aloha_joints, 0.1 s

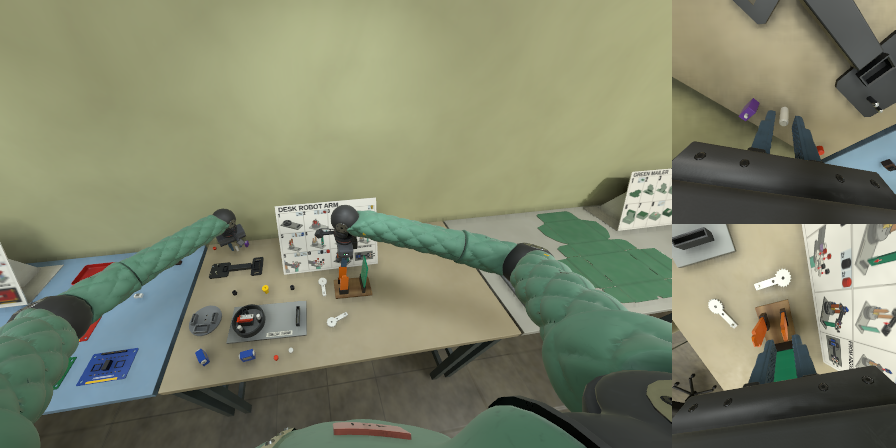R joints 51 39 -71 113 -121 94 -21, 653 -110 164, 0 0 -100, 100 -4 0, 24. L joints 50 39 -66 74 51 -72 61, 901 358 32, 18 10 -98, -46 89 0, 25. Torso joints 929. Base. Camera 149 -10 842, 72 -10 -69, -14 -99 0
[0.880, 0.687, -1.160, 1.290, 0.891, -1.261, 1.073, 0.23, 0.882, 0.687, -1.231, 1.973, -2.106, 1.647, -0.363, 0.21, 0.929, 0.000, 0.000, 0.000]

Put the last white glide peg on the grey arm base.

[0.876, 0.684, -1.162, 1.288, 0.884, -1.258, 1.077, 0.19, 0.881, 0.687, -1.231, 1.973, -2.106, 1.647, -0.362, 0.21, 0.929, 0.000, 0.000, 0.000]
